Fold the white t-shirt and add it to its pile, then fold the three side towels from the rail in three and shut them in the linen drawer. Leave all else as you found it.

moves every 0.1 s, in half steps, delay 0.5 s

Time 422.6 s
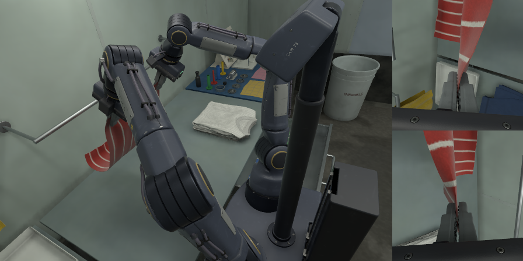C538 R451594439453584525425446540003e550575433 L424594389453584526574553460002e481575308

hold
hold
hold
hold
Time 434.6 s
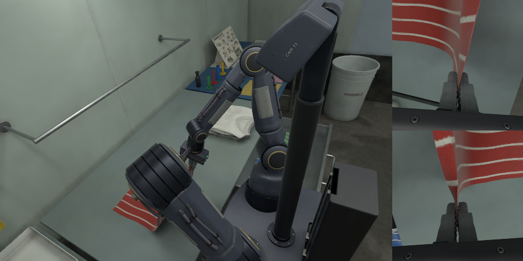C538 R471693430480597511414477546003e534577434 L443692378480597510586523455002e471578321

L503500497
hold
hold
hold
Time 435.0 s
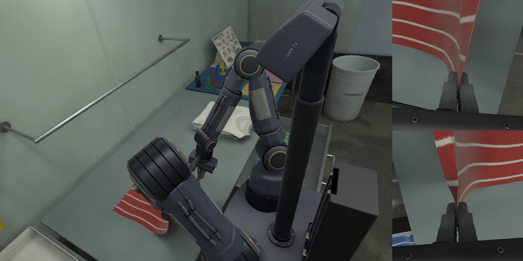C538 R479701425483598510413480546003e529577432 L452701373483598509587519454002e470578325

R501500499
R500500500
hold
hold
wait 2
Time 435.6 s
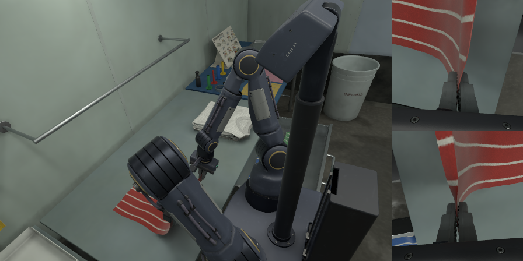C538 R480702425483598509413481546003e529577432 L452702373483598508587519454002e470578326

R514512492 L513512493499500499500
R526524486500500497500 L526524486
R526524486 L526524486500500497500
R516516490499500499500 L518516490
R509508494 L509508494499500499500
hold
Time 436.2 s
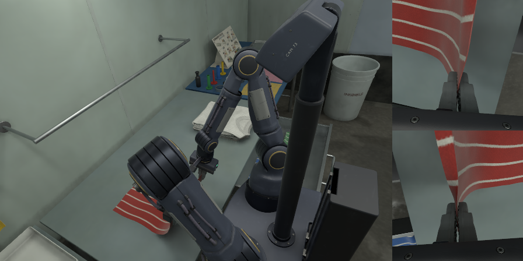C538 R480702425483598509413481546003e528577432 L452702373483598508587519454002e470578326

L501500499
hold
hold
hold
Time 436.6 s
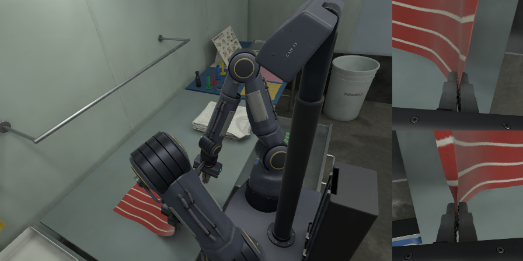C538 R484706423485598509413482546003e524578429 L456706371484598508587518454002e470579331

hold
R499500501499500499500 L499500501
R493502504 L493500507500500497500
R484502510497500494500 L484500513497500494500
R476502512496502493500 L476502518497502491500
R470502518493502490500 L469504522496502490500
R466502519494502489500 L464504527494502489500
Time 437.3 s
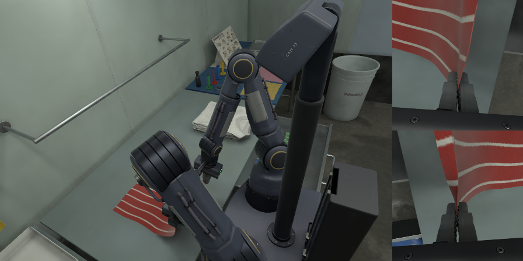C538 R484707423485598509413482546003e524578429 L456707370485599507587517454002e470579331

R464502521494502489500 L463502528494500489500
R467504518493500487500 L464504527494500489500
R466506519490500487500 L466506525493502487500
R466510519492502486500 L467510524493502484500
